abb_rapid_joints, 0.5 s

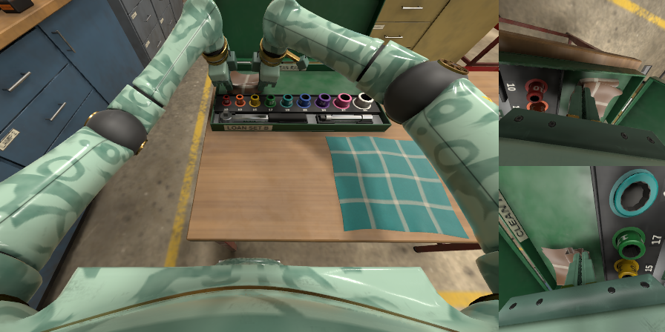R joints 96 11 -79 63 95 -91 -13, 691 -40 37, 34 14 -93, -94 1 -35, 3. L joints 79 5 -43 65 77 -114 -16, 692 67 38, 33 -14 -93, 94 0 34, 3. Torso joints 218. Base. Head 0 60. Camera 187 0 384, 50 0 -87, 0 -100 0
T_ROB_R: MoveAbsJ [96.3,10.9,-78.9,62.7,95.4,-90.9,-12.7], vmax, fine, tool0;
T_ROB_R: g_MoveTo 3.1;
T_ROB_L: MoveAbsJ [79.3,5.5,-43.3,65.0,77.3,-114.1,-15.8], vmax, fine, tool0;
T_ROB_L: g_MoveTo 3.4;
Set_torso [218.0];
Set_base [0.0,0.0,0.0];
Set_head [-0.1,60.2];

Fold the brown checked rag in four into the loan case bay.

T_ROB_R: MoveAbsJ [96.8,9.5,-78.2,59.2,100.6,-94.7,-13.5], vmax, fine, tool0;
T_ROB_R: g_MoveTo 0.0;
T_ROB_L: MoveAbsJ [80.1,4.9,-42.8,63.4,81.4,-118.3,-14.1], vmax, fine, tool0;
T_ROB_L: g_MoveTo 5.5;
Set_base [0.2,0.1,0.0];
